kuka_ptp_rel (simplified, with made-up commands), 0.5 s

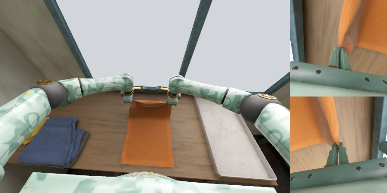R joints 68 23 -89 74 84 -82 -10, 539 -130 919, 20 0 -98, 98 -1 20, 5. L joints 73 21 -97 72 87 -77 -10, 543 122 917, 20 1 -98, -98 1 -20, 3. Torso joints 448. Base. Head 3 50. Camera 112 4 1481, 64 3 -77, 5 -100 0

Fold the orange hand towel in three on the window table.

R: PTP_REL {A1 0.00, A2 -0.38, A3 0.27, A4 -1.16, A5 -0.11, A6 0.44, A7 -0.97}
R: GRIP(0.0)
L: PTP_REL {A1 -0.04, A2 -0.55, A3 0.29, A4 -1.36, A5 0.16, A6 0.20, A7 -1.00}
L: GRIP(0.0)
